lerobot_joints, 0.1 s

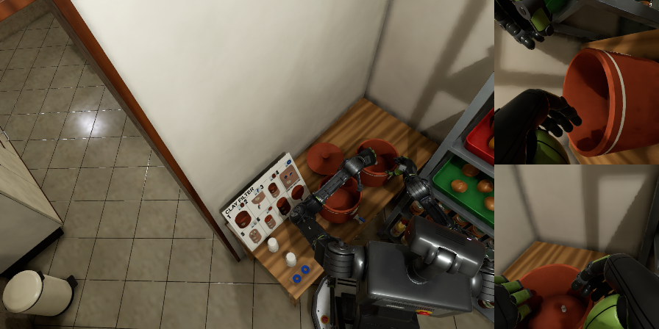R joints 34 11 -42 112 -1 -86 93, 536 -2 262, 37 55 -75, 84 -54 3, 52, tips 15 13 124, 21 80 126, 4 80 125, -13 81 122, -27 83 109. L joints 41 28 -41 98 36 -63 -35, 587 122 201, 53 23 -82, -40 92 0, 52, tips 15 -13 124, 21 -80 125, 4 -80 125, -13 -81 122, -28 -83 109. Torso joints 470. Base. Camera -229 329 1645, 44 20 -88, 18 -98 -13
{"right_j1.pos": 33.8, "right_j2.pos": 10.7, "right_j3.pos": -42.4, "right_j4.pos": 112.3, "right_j5.pos": -1.4, "right_j6.pos": -85.6, "right_j7.pos": 92.9, "right_grip.pos": 54, "right_thumb_x.pos": 15.1, "right_thumb_y.pos": 12.9, "right_thumb_z.pos": 123.9, "right_index_x.pos": 21.1, "right_index_y.pos": 80.1, "right_index_z.pos": 125.6, "right_middle_x.pos": 3.7, "right_middle_y.pos": 80.2, "right_middle_z.pos": 125.3, "right_ring_x.pos": -13.1, "right_ring_y.pos": 81.1, "right_ring_z.pos": 121.9, "right_little_x.pos": -27.3, "right_little_y.pos": 83.0, "right_little_z.pos": 109.1, "left_j1.pos": 40.9, "left_j2.pos": 28.2, "left_j3.pos": -41.3, "left_j4.pos": 98.2, "left_j5.pos": 36.3, "left_j6.pos": -62.6, "left_j7.pos": -34.6, "left_grip.pos": 54, "left_thumb_x.pos": 14.9, "left_thumb_y.pos": -13.2, "left_thumb_z.pos": 124.1, "left_index_x.pos": 20.8, "left_index_y.pos": -80.4, "left_index_z.pos": 125.4, "left_middle_x.pos": 3.9, "left_middle_y.pos": -80.1, "left_middle_z.pos": 125.3, "left_ring_x.pos": -12.8, "left_ring_y.pos": -80.8, "left_ring_z.pos": 121.8, "left_little_x.pos": -27.8, "left_little_y.pos": -82.5, "left_little_z.pos": 109.1, "t1.pos": 469.6, "forward.pos": 0.0, "left.pos": 0.0, "turn_left.pos": 0.0}

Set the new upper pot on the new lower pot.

{"right_j1.pos": 38.9, "right_j2.pos": 8.7, "right_j3.pos": -47.1, "right_j4.pos": 104.2, "right_j5.pos": -6.9, "right_j6.pos": -87.9, "right_j7.pos": 103.1, "right_grip.pos": 54, "right_thumb_x.pos": 15.2, "right_thumb_y.pos": 13.0, "right_thumb_z.pos": 123.9, "right_index_x.pos": 21.3, "right_index_y.pos": 80.3, "right_index_z.pos": 125.6, "right_middle_x.pos": 3.7, "right_middle_y.pos": 80.4, "right_middle_z.pos": 125.3, "right_ring_x.pos": -12.9, "right_ring_y.pos": 80.4, "right_ring_z.pos": 121.7, "right_little_x.pos": -27.1, "right_little_y.pos": 82.9, "right_little_z.pos": 108.8, "left_j1.pos": 40.8, "left_j2.pos": 28.2, "left_j3.pos": -41.4, "left_j4.pos": 98.1, "left_j5.pos": 36.3, "left_j6.pos": -62.5, "left_j7.pos": -34.6, "left_grip.pos": 55, "left_thumb_x.pos": 14.9, "left_thumb_y.pos": -13.0, "left_thumb_z.pos": 124.1, "left_index_x.pos": 21.3, "left_index_y.pos": -79.9, "left_index_z.pos": 125.3, "left_middle_x.pos": 4.0, "left_middle_y.pos": -79.4, "left_middle_z.pos": 125.3, "left_ring_x.pos": -12.7, "left_ring_y.pos": -80.1, "left_ring_z.pos": 121.9, "left_little_x.pos": -27.7, "left_little_y.pos": -82.7, "left_little_z.pos": 109.1, "t1.pos": 470.4, "forward.pos": 0.0, "left.pos": 0.0, "turn_left.pos": 0.0}
